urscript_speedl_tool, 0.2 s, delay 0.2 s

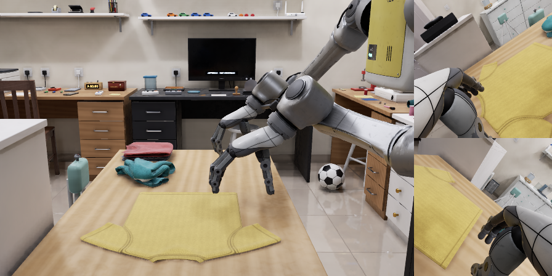R 75 335 1196, -5 100 0, -100 -5 -6, 45, tips 14 20 134, 25 81 135, 6 82 135, -11 83 132. L 80 312 845, -6 100 7, 100 6 -2, 102, tips 9 8 134, 25 -110 135, 7 -112 135, -11 -111 131. Base. Camera 1222, 0 24 97, 100 0 0

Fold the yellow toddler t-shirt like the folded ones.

speedl(in_tool([0.056, 0.021, 0.076, 0.04, 0.03, 0.08]), a=5) # right
rq_move(134) # right
set_thumb([0.000, 0.000, 0.000]) # right
set_index([0.000, 0.000, 0.000]) # right
set_middle([0.000, 0.000, 0.000]) # right
set_ring([0.000, 0.010, 0.000]) # right
speedl(in_tool([0.042, 0.042, 0.093, 0.02, -0.10, -0.53]), a=5) # left
rq_move(30) # left
set_thumb([0.003, -0.018, 0.000]) # left
set_index([-0.001, 0.012, 0.002]) # left
set_middle([0.000, 0.029, 0.000]) # left
set_ring([0.000, 0.030, 0.000]) # left
set_base([0.000, 0.000, 0.00])
